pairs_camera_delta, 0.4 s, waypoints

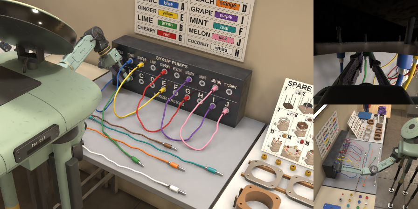R -151 -124 1786, 55 76 35, 73 -22 -65, 15. Base. Camera 923, 4 -85 -52

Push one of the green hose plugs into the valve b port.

position x=+8 y=-4 z=+10 rotation rx=+0.8 ry=-0.4 rz=-0.6 grip=-15 | base forward=+1 left=+0 turn_left=+0.0
